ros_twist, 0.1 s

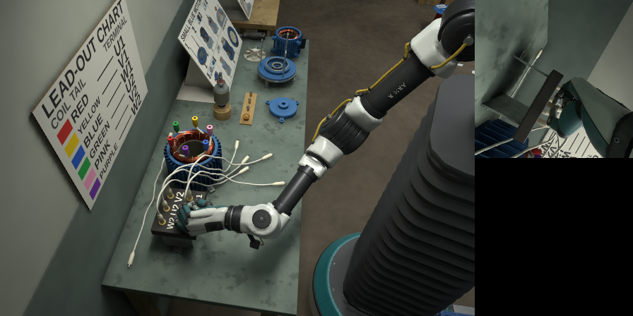R 363 -647 123, -40 -90 -18, 91 -41 -3, 0, tips 17 35 106, 19 55 109, 6 45 63, -10 43 56, -22 42 51. Base. Camera 752 -300 911, -58 -28 -77, -44 90 0

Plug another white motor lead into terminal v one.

twist: {linear: {x: 0.003, y: 0.003, z: -0.006}, angular: {x: 0.00, y: 0.00, z: 0.00}}
gripper: {position: 0.000}
thumb: {thumb_x: 0.004, thumb_y: 0.020, thumb_z: -0.015}
index: {index_x: 0.007, index_y: -0.020, index_z: -0.015}
middle: {middle_x: 0.000, middle_y: 0.000, middle_z: 0.000}
ring: {ring_x: 0.000, ring_y: 0.000, ring_z: 0.000}
little: {little_x: 0.000, little_y: 0.000, little_z: 0.000}
cmd_vel: {linear: {x: 0.000, y: 0.000}, angular: {z: 0.00}}
